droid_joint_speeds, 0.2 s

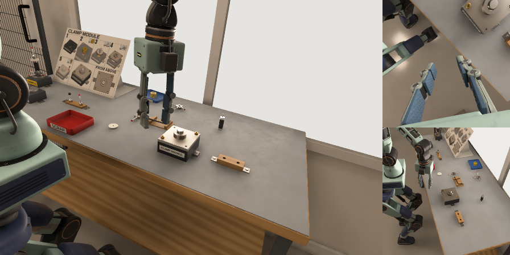R joints 4 -3 -38 123 -3 60 70, 268 -230 206, -4 0 -100, 94 -35 -4, 47. Torso joints 303. Base. Camera -116 -554 468, 76 43 -49, 54 -83 11

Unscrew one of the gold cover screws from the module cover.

[-0.17, 0.37, 0.27, -0.15, 0.29, -0.17, 2.21, 0.81, 0.000, 0.000, 0.000, 0.00]
